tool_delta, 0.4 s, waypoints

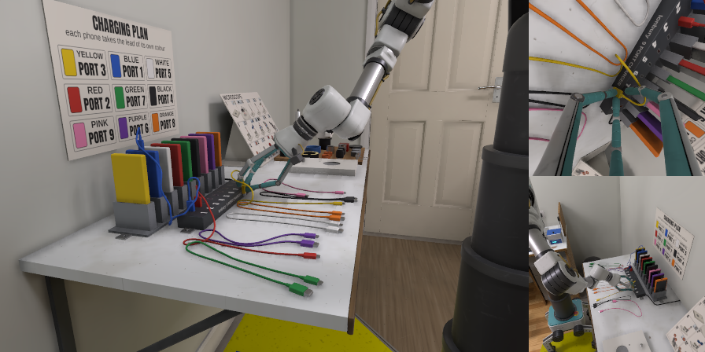R -50 251 877, -67 71 21, -67 -71 21, 14, tips 0 -6 202, 16 16 201, -10 4 200. Base. Camera 286, 0 25 97, 100 2 0

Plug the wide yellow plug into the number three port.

R500506506500500500494t500503494i494491499m502508500 B500500500
